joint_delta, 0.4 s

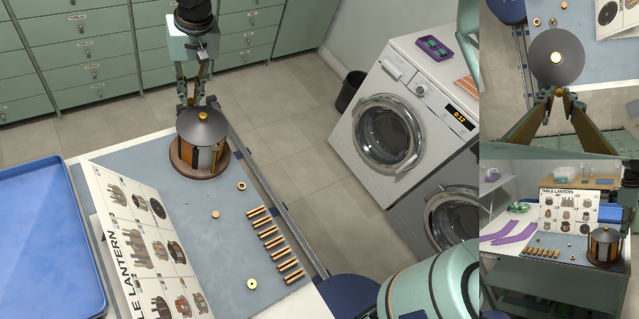R joints 65 48 77 0 54 39, 423 -842 1007, 0 -1 -100, 97 -25 0, 22. Torso joints 155. Camera 712 -229 1686, -38 -43 -82, -87 48 15

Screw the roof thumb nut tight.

R499501499502504722495
